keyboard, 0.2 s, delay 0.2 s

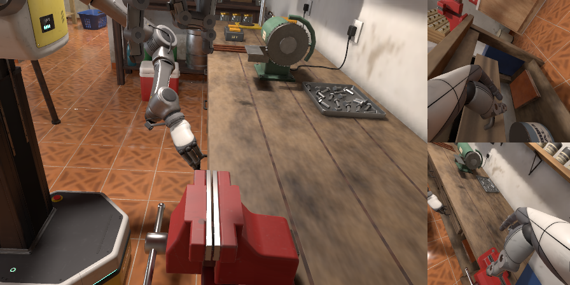R -43 100 408, 0 100 0, 84 0 54, 57, tips 10 1 134, 16 101 135, 7 47 80, -11 43 71. L -16 583 848, 50 87 1, -24 12 96, 2, tips 16 -37 135, 17 -63 135, 7 -47 80, -11 -43 72. Camera 613, 4 50 86, 100 -7 0

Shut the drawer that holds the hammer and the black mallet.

R> x1 L> d1 s1 z2 index 0 -1 0
